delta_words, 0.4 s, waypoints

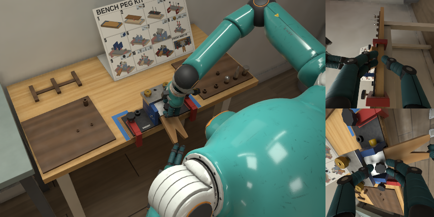R 41 837 740, -20 92 33, 22 37 -90, 27, tips 0 -22 145, 12 22 147, -12 22 147. L 89 941 622, 31 -1 95, 0 100 1, 6, tips 0 12 145, 12 -11 147, -12 -11 147. Base. Camera 934, 2 75 66, 100 -3 0

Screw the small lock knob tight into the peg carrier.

R left 2 near 1 tipaway 10 ccw 47 tipright 17 open 1t500499501i500500500m500500500 L right 0 open 1t500500500i500500500m500500500 B500500500
